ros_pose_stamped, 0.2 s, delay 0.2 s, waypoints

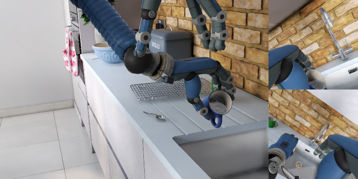R 685 -287 357, 0 0 -100, 100 0 0, 154, tips 26 -17 196, 37 167 198, 7 168 200, -22 168 194. L 887 -138 126, 48 3 -88, -86 -19 -47, 70, tips 27 -26 198, 36 -121 200, 7 -123 200, -22 -117 193. Camera 360 -1053 496, 26 92 -29, 96 -28 -6
right_pose: {position: {x: 0.6848, y: -0.2871, z: 0.3574}, orientation: {x: -0.707, y: -0.707, z: 0.001, w: 0.001}}
right_gripper: {position: 0.1536}
right_thumb: {thumb_x: 0.0264, thumb_y: -0.0172, thumb_z: 0.1964}
right_index: {index_x: 0.0371, index_y: 0.1670, index_z: 0.1985}
right_middle: {middle_x: 0.0070, middle_y: 0.1678, middle_z: 0.1996}
right_ring: {ring_x: -0.0221, ring_y: 0.1684, ring_z: 0.1937}
left_pose: {position: {x: 0.8865, y: -0.1379, z: 0.1265}, orientation: {x: -0.750, y: 0.613, z: -0.181, w: 0.168}}
left_gripper: {position: 0.0698}
left_thumb: {thumb_x: 0.0274, thumb_y: -0.0264, thumb_z: 0.1980}
left_index: {index_x: 0.0364, index_y: -0.1211, index_z: 0.1999}
left_middle: {middle_x: 0.0066, middle_y: -0.1231, middle_z: 0.1998}
left_ring: {ring_x: -0.0219, ring_y: -0.1173, ring_z: 0.1933}

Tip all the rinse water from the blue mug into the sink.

right_pose: {position: {x: 0.6852, y: -0.2871, z: 0.3570}, orientation: {x: -0.707, y: -0.707, z: 0.001, w: 0.000}}
right_thumb: {thumb_x: 0.0263, thumb_y: -0.0172, thumb_z: 0.1964}
left_pose: {position: {x: 0.8908, y: -0.1456, z: 0.1265}, orientation: {x: -0.680, y: 0.672, z: -0.136, w: 0.261}}
left_gripper: {position: 0.0550}
left_thumb: {thumb_x: 0.0275, thumb_y: -0.0504, thumb_z: 0.1940}
left_index: {index_x: 0.0362, index_y: -0.1064, index_z: 0.1977}
left_middle: {middle_x: 0.0070, middle_y: -0.1165, middle_z: 0.1984}
left_ring: {ring_x: -0.0217, ring_y: -0.1164, ring_z: 0.1928}
